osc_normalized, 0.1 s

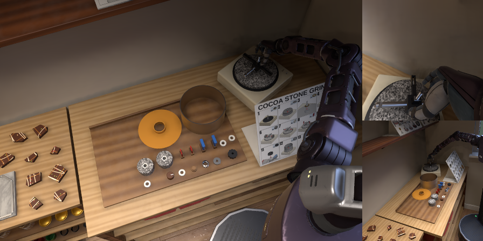R 359 -661 183, 24 18 -95, 63 -77 2, 37, tips 13 5 104, 12 74 105, 5 36 63, -8 34 55, -19 34 49. Base. Camera 218 189 1156, 27 -39 -88, -88 -46 -7

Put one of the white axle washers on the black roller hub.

[0.004, 0.006, 0.003, 0.000, 0.000, 0.000, 0.11, 0.000, 0.018, 0.000, -0.001, -0.025, -0.001, 0.000, 0.000, 0.000, 0.000, 0.000, 0.000, 0.000, 0.000, 0.000, 0.000, 0.000, 0.000]
